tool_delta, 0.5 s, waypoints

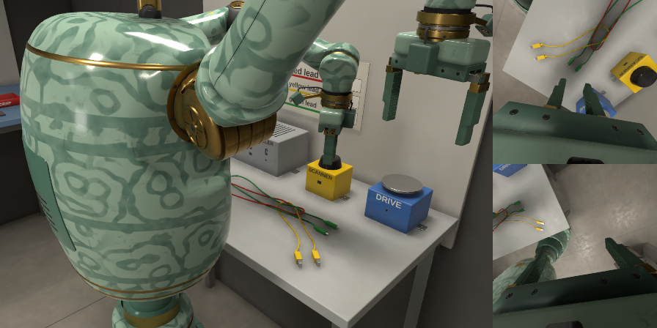R 258 193 567, 0 100 0, 56 0 -83, 110. L 197 381 879, -1 100 0, 34 0 94, 34. Base. Camera 584, 0 42 91, 100 -1 0

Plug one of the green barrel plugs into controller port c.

R500500500 L492508556500499389500
